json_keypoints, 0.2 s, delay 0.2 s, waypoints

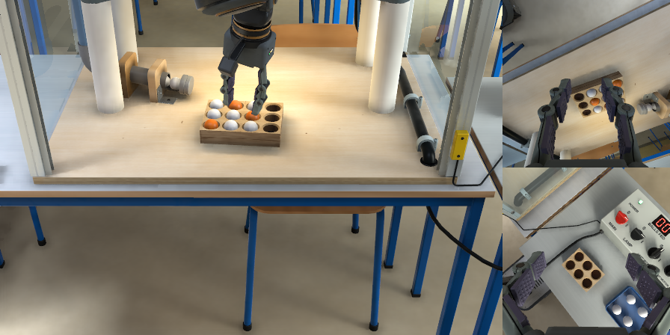R 520 -232 239, 32 46 -83, 75 -66 -7, 106. L 399 497 176, 17 10 -98, 36 92 16, 44. Camera -640 479 769, 81 0 -58, 0 -100 0
{"right": {"points": [481.6, -286.7, 338.5, 473.4, -190.3, 243.7, 567.5, -273.5, 234.5]}, "left": {"points": [379.2, 485.3, 293.6, 411.0, 526.5, 180.9, 387.7, 467.8, 170.9]}}

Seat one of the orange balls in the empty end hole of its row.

{"right": {"points": [481.2, -287.1, 338.2, 473.1, -190.5, 243.4, 567.2, -273.8, 234.3]}, "left": {"points": [398.0, 488.7, 264.9, 462.6, 534.4, 169.2, 416.1, 500.0, 142.6]}}
